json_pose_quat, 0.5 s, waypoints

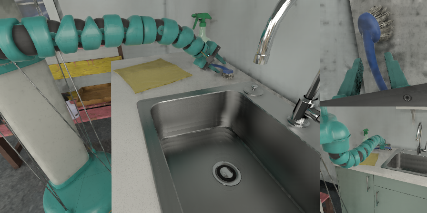R 690 486 205, 51 59 -63, -33 -54 -77, 36. Camera 856 -270 510, -45 68 -57, 85 52 -5
{"arm": {"position": [0.690, 0.486, 0.205], "rotation": [0.394, -0.862, 0.270, -0.170], "gripper": 0.036}}

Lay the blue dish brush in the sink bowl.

{"arm": {"position": [0.693, 0.490, 0.203], "rotation": [0.396, -0.861, 0.270, -0.174], "gripper": 0.000}}
